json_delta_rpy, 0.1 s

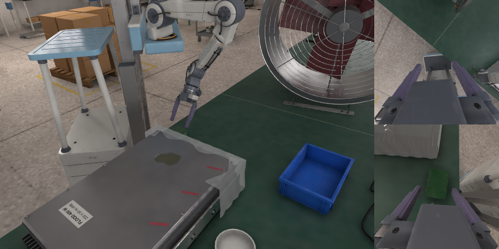R 316 -381 74, -41 -33 -85, -68 73 4, 80. L 618 -13 480, 0 0 -100, 0 -100 0, 80. Camera 280 -1415 698, 6 85 -53, 99 -10 -5

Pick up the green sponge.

{"right": {"position": {"x": -0.3, "y": 0.4, "z": -0.1}, "rotation": {"roll": -0.1, "pitch": -0.1, "yaw": -0.2}}}
